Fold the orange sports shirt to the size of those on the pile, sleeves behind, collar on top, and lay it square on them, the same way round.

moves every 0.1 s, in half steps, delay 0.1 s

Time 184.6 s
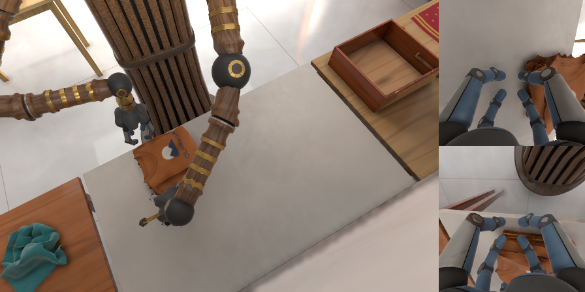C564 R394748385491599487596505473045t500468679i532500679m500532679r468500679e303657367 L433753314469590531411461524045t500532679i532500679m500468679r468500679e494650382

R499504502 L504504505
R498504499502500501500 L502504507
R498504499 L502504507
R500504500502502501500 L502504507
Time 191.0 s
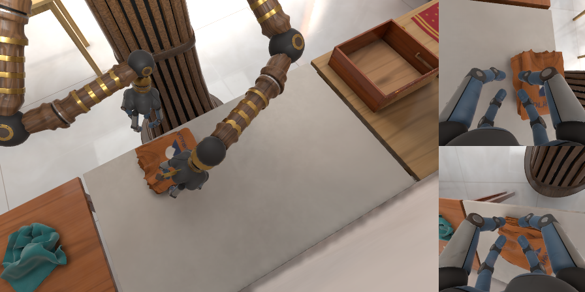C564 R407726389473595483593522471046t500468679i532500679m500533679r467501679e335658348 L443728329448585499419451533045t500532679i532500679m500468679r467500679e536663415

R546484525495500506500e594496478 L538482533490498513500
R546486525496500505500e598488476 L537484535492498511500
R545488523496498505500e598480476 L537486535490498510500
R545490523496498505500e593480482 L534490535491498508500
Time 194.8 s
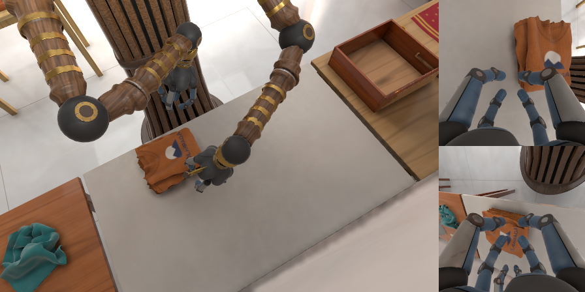C564 R437718403465590476591528470046t500468679i532500679m500533679r467501679e408630335 L464735335457590509415456529045t500532679i532500679m500468679r467500679e543661420

R508490509e523474500 L496522489517504480500
R510492510e524472501 L493522492517504480500
R510492510e523474502 L494520495516502482500
R510492510e516482502 L494520498511502486500
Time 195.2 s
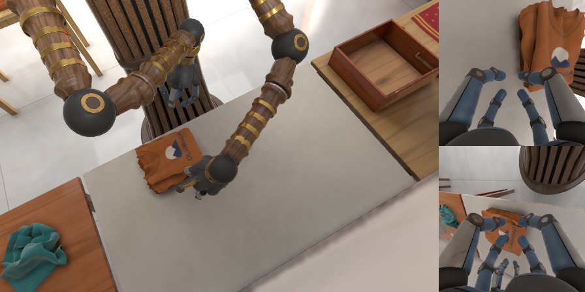C564 R439716405465590476591528470046t500468679i532500679m500533679r467501679e414624336 L463741333470592523410464525045t500532679i532500679m500468679r467500679e536656406

R510492510e510492503 L494522501506502492500
R512490511e508498503 L494522505502500497500
R512490511 L493522510
R512492511 L493518512
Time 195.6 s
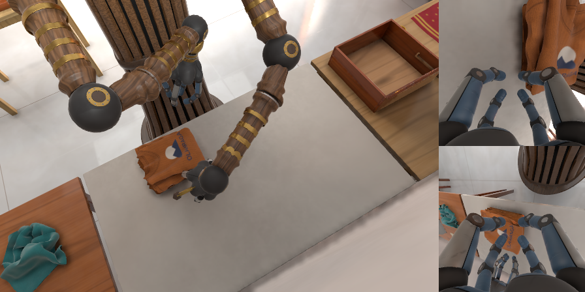C564 R442714407465590476591528470046t500468679i532500679m500533679r467501679e418622338 L463746333476592530408469524045t500532679i532500679m500468679r467500679e530655400

R510492510 L493512512
R510492510 L492506511
R510492510 L492502511
R508492509 L493500510
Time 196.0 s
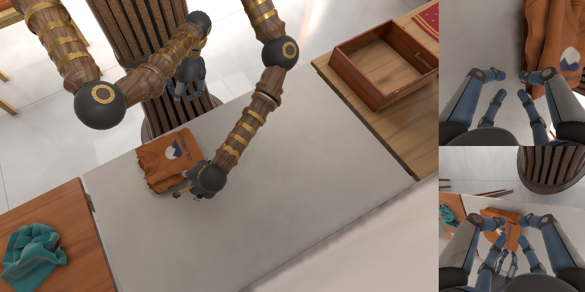C564 R445713409465590476591528470046t500468679i532500679m500533679r467501679e421622339 L461749335476593529408469524045t500532679i532500679m500468679r467500679e529657402

R508494509 L494498508
R508494509 L494498508
R508492509 L494500511
R508492509e513482502 L496500509
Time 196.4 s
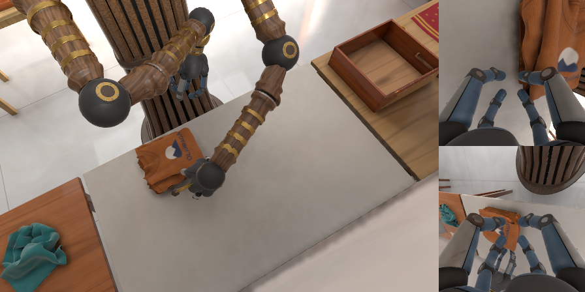C564 R447711411464590476591528470046t500468679i532500679m500533679r467501679e423622340 L460749337476593529408469524045t500532679i532500679m500468679r467500679e530658403

R507494508e518474503 L494498508
R507494508e518472503 L494498508
R507494508e516474502 L494498508
R505494506e510484503 L495498506
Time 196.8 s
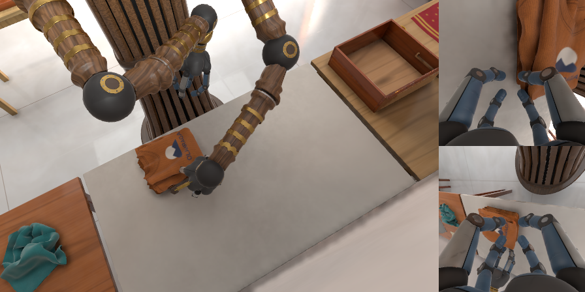C564 R449710412465590476591528470046t500468679i532500679m500533679r467501679e427618342 L459750339476593529408469524045t500532679i532500679m500468679r467500679e530658404

R504496505 L496498505
R505496504 L496498505
R502496504 L496498505
R501496506 L496498505
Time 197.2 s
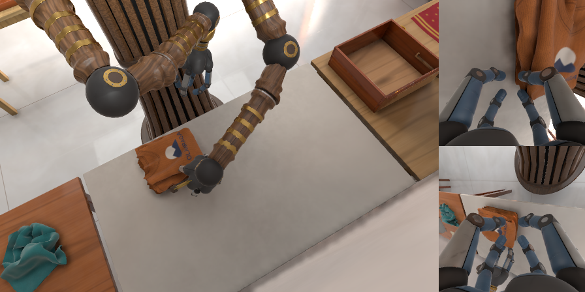C564 R451709413465590476591528470046t500468679i532500679m500533679r467501679e429616343 L459749340476593529408469524045t500532679i532500679m500468679r468500679e530659404

R501496506
L498500503
R499498502
L496498502
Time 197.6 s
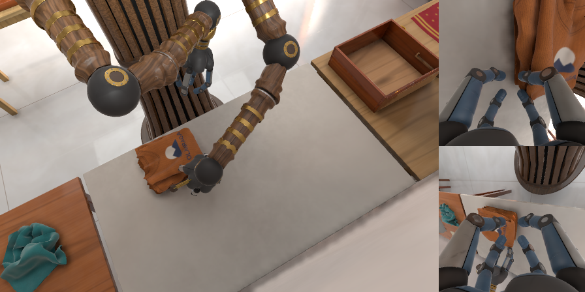C564 R452709414465590476591528470046t500468679i532500679m500533679r467501679e430616343 L459750340476593529408469524045t500532679i532500679m500468679r468500679e530659405

hold
Lr500501500
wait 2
L500500500
L500500497
L501498496
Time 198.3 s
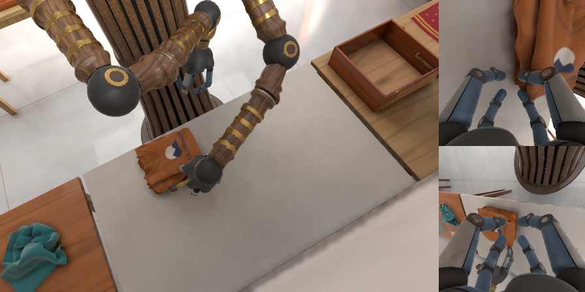C564 R452708414465590476591528470046t500468679i532500679m500533679r467501679e430616343 L459750340476593529408469524045t500532679i532500679m500468679r468500679e530659405

L503496492
L504496488
L504494488
L506492489
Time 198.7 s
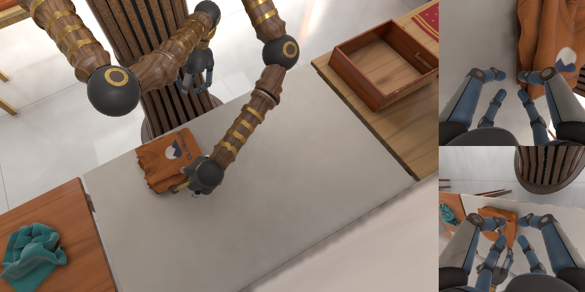C564 R452708414465590476591528470046t500468679i532500679m500533679r467501679e430616343 L460749338476593529408469524045t500532679i532500679m500468679r468501679e530658403

L509490492
L508488496
L509486502496500502500
L511478508488500509500e536504532
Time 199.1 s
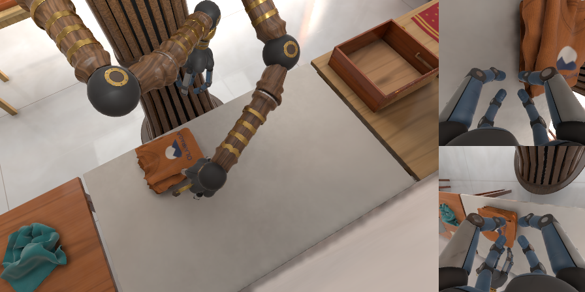C564 R452708414465590476591528470046t500468679i532500679m500533679r467501679e430616343 L462747336476593529408469524045t500532679i532500679m500468679r468501679e530657402

L517468518482498517500r500499500e556512559
L522458527479496522500e562520581
L525450534479496522500
L526448539477498520500
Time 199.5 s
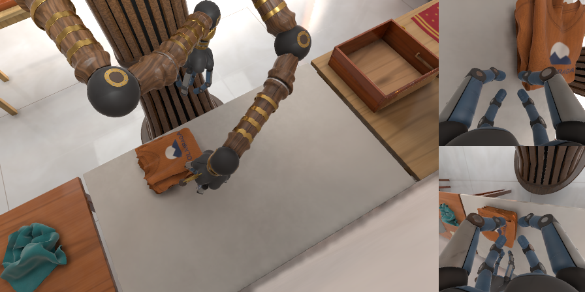C564 R452708414465591476591528470046t500468679i532500679m500533679r467501679e430616343 L465741339466592517411462527045t500532679i532500679m500468679r468500679e542660416

L525450541479498522500
L524456538480498520500
L521466538481498518500e522520594
L519472539484496518500e514518588
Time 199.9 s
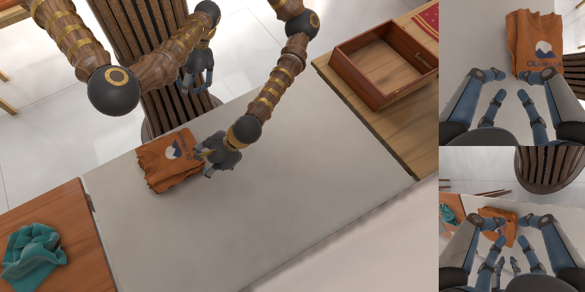C564 R452708414465591476591528470046t500468679i532500679m500533679r467501679e430616343 L471730346451587500417454532045t500532679i532500679m500468679r468500679e551666439

L517476538488496516500
L516478539488496513500
L514480538489496512500
L513484537489498512500
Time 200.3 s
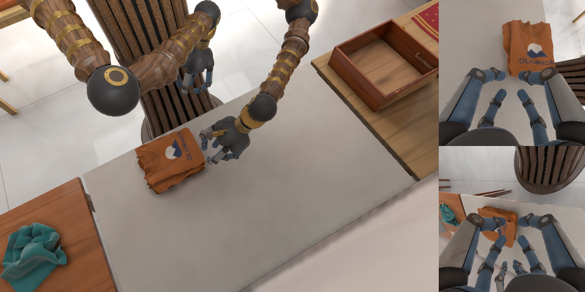C564 R452708414465591476591528470046t500468679i532500679m500533679r467501679e430616343 L475724354442580488422449536045t500532679i532500679m500468679r468500679e554670460

L510486537489498512500
L508488536490498510500
L508490533493498510500
L507494530493498510500
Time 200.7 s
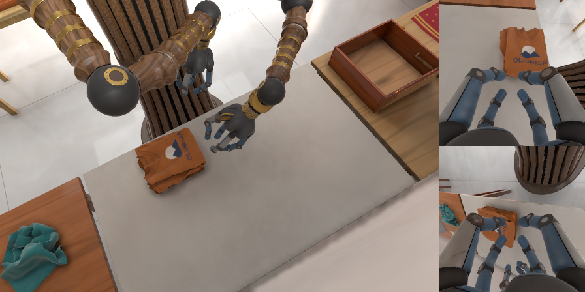C564 R452708414465591476591528470046t500468679i532500679m500533679r467501679e430616343 L478720362436574479426446539045t500532679i532500679m500468679r468500679e552672476

L504494528492498507500
L502496524494498505500
L503498520496498505500
L500498513498500503500
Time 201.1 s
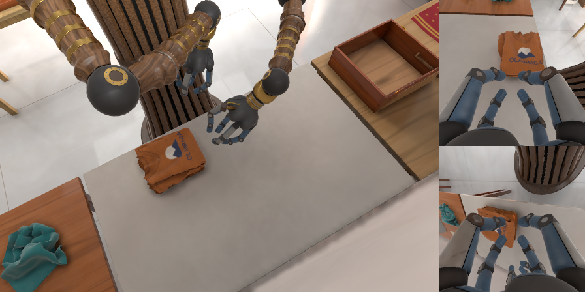C564 R452708414465591476591528470046t500468679i532500679m500533679r467501679e430616343 L479719368432569474428444541045t500532679i532500679m500468679r468500679e550673488

L500498507499500502500
hold
hold
L498500503
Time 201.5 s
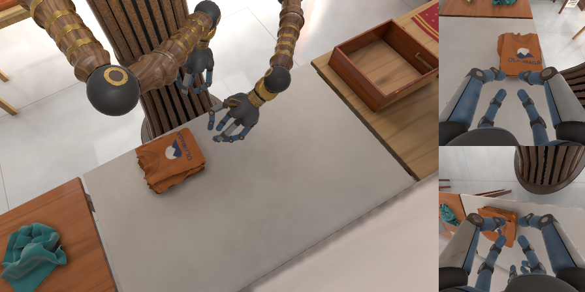C564 R452708414465590476591528470046t500468679i532500679m500533679r467501679e430616343 L480719369431567473429443541045t500532679i532500679m500468679r468500679e549673491

hold
Rt500497500i503500500m500502500r498499500 L499498502t500503500i503500499m500497500r497500500
R499498502t500492500i508500500m500508500r492499500 Lt500508500i509500499m500491500r491500500
Rt500487500i514500500m500513500r487500500 L500496500t500514500i514500500m500486500r486500500
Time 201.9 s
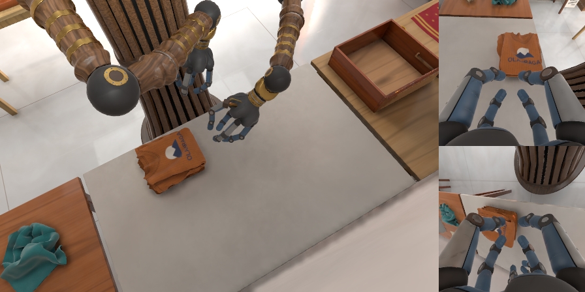C564 R452708414465590476591528470048t500466679i533500679m500534679r467500679e430616343 L480719369431567473429443541047t500534679i533500679m500467679r467500679e549673491

R500496503t500484500i517500500m500517500r483500500 L503494500t500517500i518500500m500482500r483500500
R500494503t500482500i519500500m500518500r481500500 L504492501501500498500t500518500i519500500m500481500r482500500
R503494502t500482500i519500500m500519500r481500500 L507488500501500496500t500517500i519500500m500481500r481500500
R505492504t500482500i519500500m500519500r481500500 L507486500501500496500t500517500i519500500m500481500r481500500
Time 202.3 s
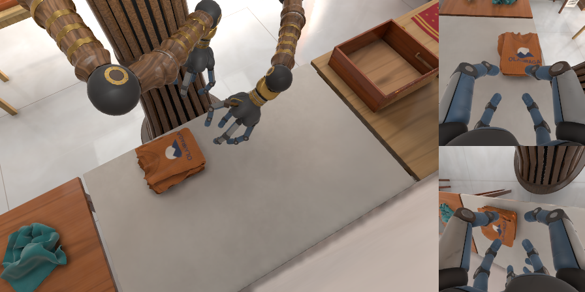C564 R453708414465591476591528470086t500446679i553500679m500552679r447500679e430615343 L481718369431568473428443540088t500554679i553500679m500447679r447500679e550673491

R505492504501500498500t500487500i514500500m500515500r486500500 L508486499502500497500t500513500i514500500m500486500r486500500
R505490504 L511484498502500497500
R505490504 L513482500501500496500
R506490505500500497500 L514482501502500494500
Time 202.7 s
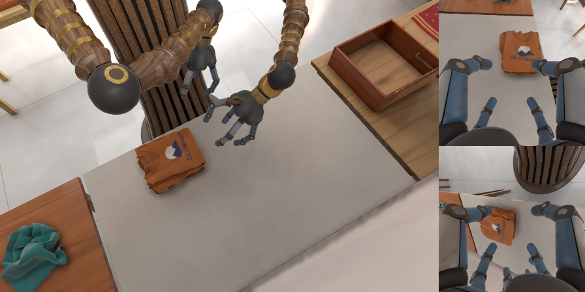C564 R454706415465591477591527470119t500431679i569500679m500569679r432500679e431614343 L484715369433570474427445540119t500569679i569500679m500431679r431500679e552671489

R508488506 L516480499502498494500
R508486506 L514480498502498494500
R509488504501500498500 L516480499502500494500
R508488503 L517478498502500494500
